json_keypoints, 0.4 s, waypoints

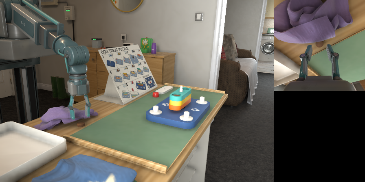R 543 -163 50, 0 0 -100, 54 84 0, 46. Camera 1121 -847 389, -42 87 -27, 90 44 1
{"arm": {"points": [542.6, -163.6, 169.8, 525.1, -190.6, 49.6, 560.8, -135.6, 49.9]}}

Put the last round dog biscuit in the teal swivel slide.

{"arm": {"points": [544.9, -163.0, 143.1, 527.2, -190.2, 23.0, 562.9, -135.2, 23.2]}}
